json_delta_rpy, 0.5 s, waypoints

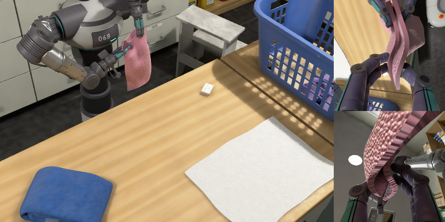R 249 5 195, 0 93 36, -84 20 -51, 3, tips 0 -8 98, 8 7 98, -8 5 98. L 255 51 237, 33 -6 -94, -88 33 -33, 2, tips 0 10 97, 8 -4 97, -8 -3 97. Camera 1234 -649 1076, -53 46 -71, 61 79 5

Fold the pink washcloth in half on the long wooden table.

{"right": {"position": {"x": 23.6, "y": -7.7, "z": -55.5}, "rotation": {"roll": -0.1, "pitch": 0.0, "yaw": 0.1}, "grip": 0.00, "thumb": {"thumb_x": 0.0, "thumb_y": 24.3, "thumb_z": -14.8}, "index": {"index_x": 0.0, "index_y": -18.6, "index_z": -9.7}, "middle": {"middle_x": 0.0, "middle_y": -18.6, "middle_z": -10.1}}, "left": {"position": {"x": 19.4, "y": -7.2, "z": -59.5}, "rotation": {"roll": 0.0, "pitch": 0.2, "yaw": 0.0}, "grip": 0.00, "thumb": {"thumb_x": 0.0, "thumb_y": -22.3, "thumb_z": -13.3}, "index": {"index_x": 0.0, "index_y": 16.0, "index_z": -8.7}, "middle": {"middle_x": 0.0, "middle_y": 16.2, "middle_z": -9.1}}}
